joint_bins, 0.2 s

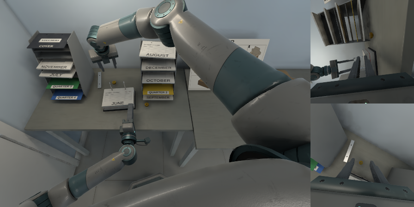R joints 91 -2 -120 54 -91 53 -122, 817 34 142, 37 2 -93, 6 -100 1, 61. L joints 19 20 -76 104 -62 -61 -1, 557 -28 65, 96 -25 -10, -9 2 -100, 16. Torso joints 742. Base. Camera 123 -22 715, 53 -18 -83, -31 -95 0

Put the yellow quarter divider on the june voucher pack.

128 128 128 128 128 128 128 121 128 112 123 120 126 125 123 32 128 128 128 128
